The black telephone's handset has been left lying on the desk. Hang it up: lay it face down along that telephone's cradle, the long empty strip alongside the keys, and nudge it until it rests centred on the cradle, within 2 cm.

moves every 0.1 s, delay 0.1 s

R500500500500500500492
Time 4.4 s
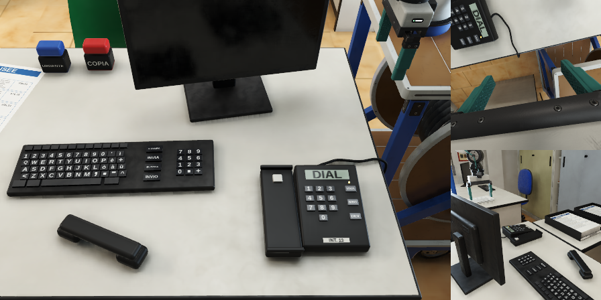C549 R578628416500600500500500600110

R495502497
R486505493499501501484
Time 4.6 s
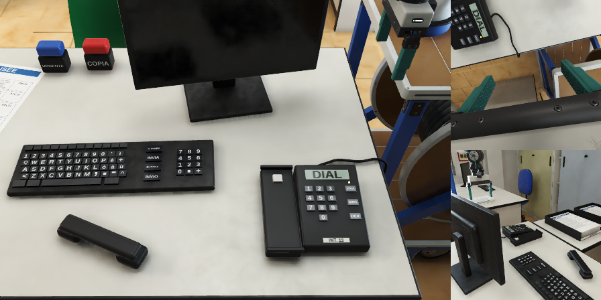C549 R578628416500600500500500600110

R474509487499503503500
R464512482498504504480
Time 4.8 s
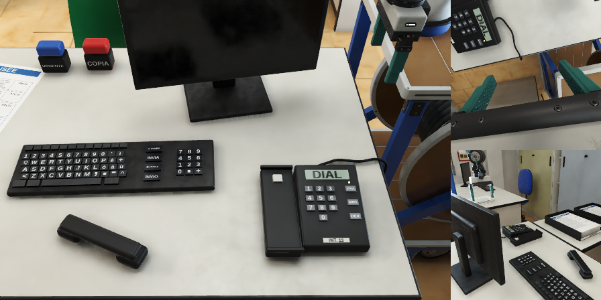C549 R574629414499600499501501600094

R458514478497504504500
R455514477497505505492
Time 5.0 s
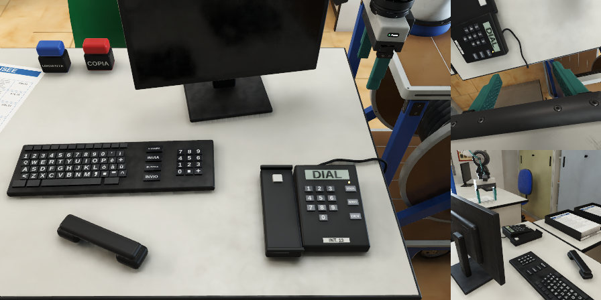C549 R568632410497600498504502600085

R454514477497505506500
R454513477496505506492
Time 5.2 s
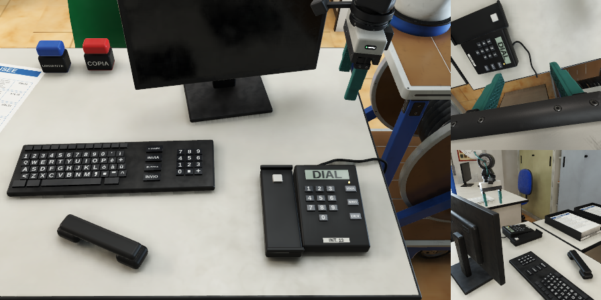C549 R555636404492600496508504600077

R453513477496505506500
R453513476496505506492
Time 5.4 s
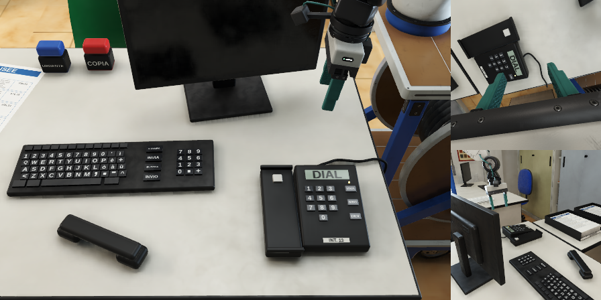C549 R545639399488599494512508599069

R453513476495506506500
R454512476495506506491
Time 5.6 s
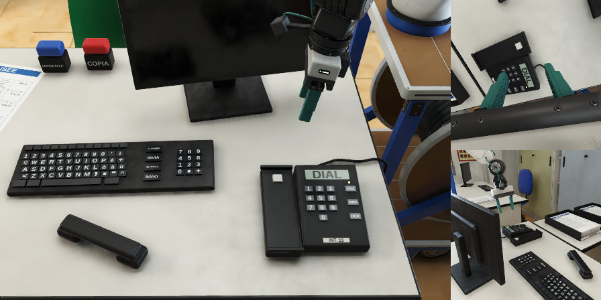C549 R537641395485599492514510598061

R454512477495506506500
R453513476495506506500
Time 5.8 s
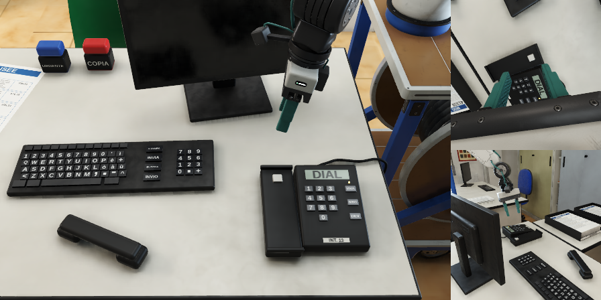C549 R524644389480597489519515597052

R453513476495506506500
R454513477495506506500
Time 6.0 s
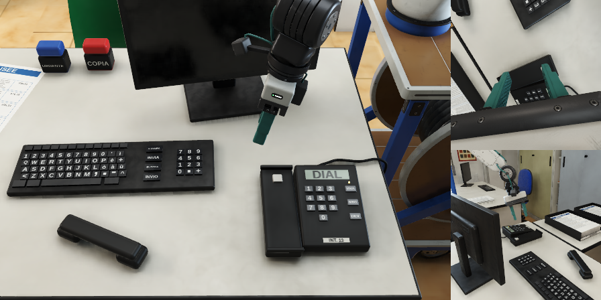C549 R517647385476596487522518596052

R454513476494505506500
R454514476494505506500
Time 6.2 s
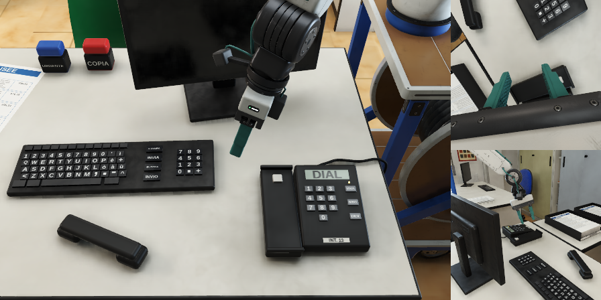C549 R504650379471594485527524593052

R454514477494505506500
R455515477494505506500
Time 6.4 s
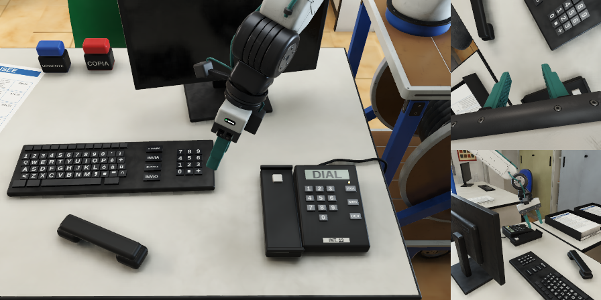C549 R494654374466592482529529591052

R455516477495505505500
R455517477495505505500
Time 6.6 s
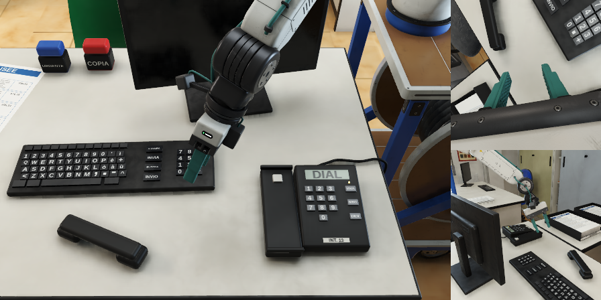C549 R484657369462590480531533589052

R455517477494505505500
R456519477494504505500
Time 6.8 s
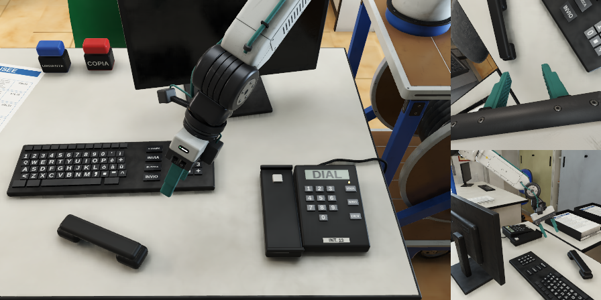C549 R474661364458588478534537586052

R459520479495504504500
R464519481496504504500
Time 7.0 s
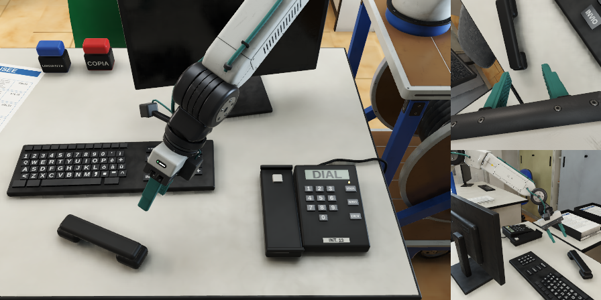C549 R464666359455586476535542584052

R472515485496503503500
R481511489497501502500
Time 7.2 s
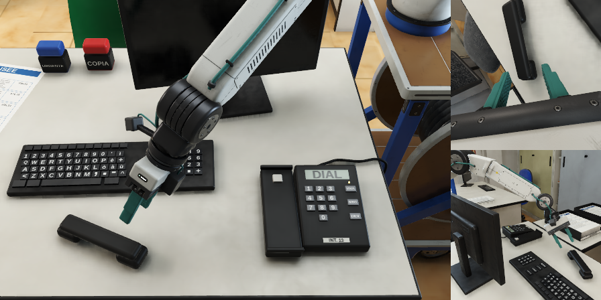C549 R457670355452584475536545582052

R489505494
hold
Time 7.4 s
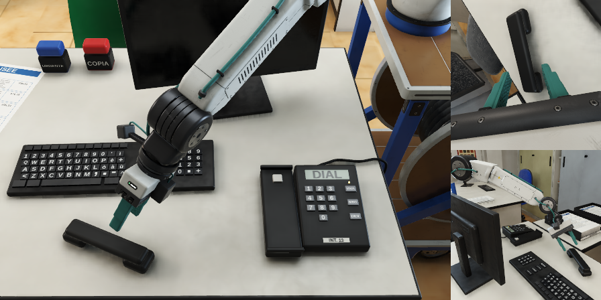C549 R453672353452584474537546581052

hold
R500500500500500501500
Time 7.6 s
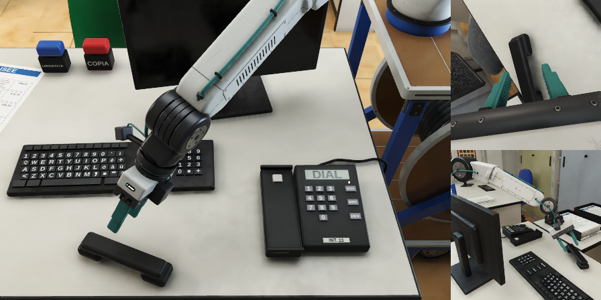C549 R453672353451583474536547581052

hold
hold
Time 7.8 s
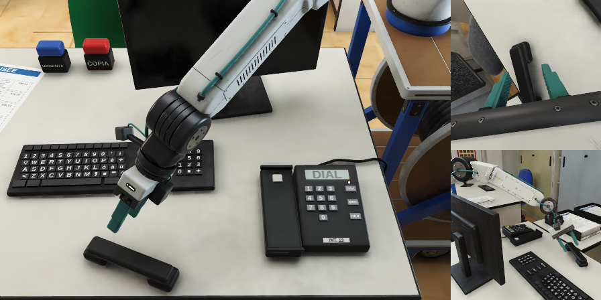C549 R453672353451583474536547581052

R502499499500500500503
R508498494
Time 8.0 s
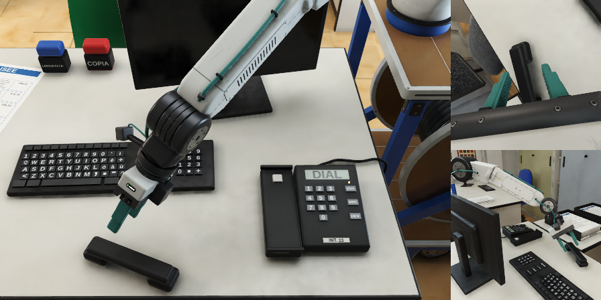C549 R453672353451583474536547581052

R516497488502500499504
R524496482504499498500
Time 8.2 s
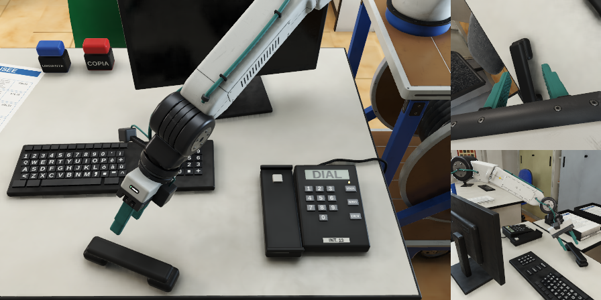C549 R455672351451583474536546581056

R527496479504498498500
R521499481503498499500
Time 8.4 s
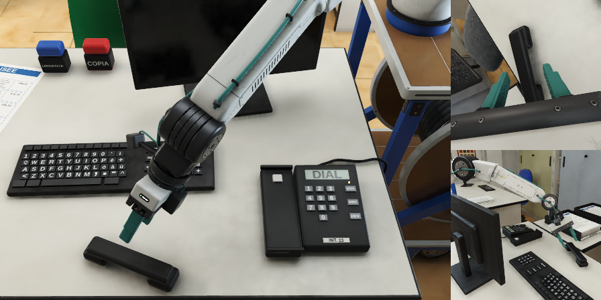C549 R461671347453585476536543583056

R511503487502499499500
R504504494
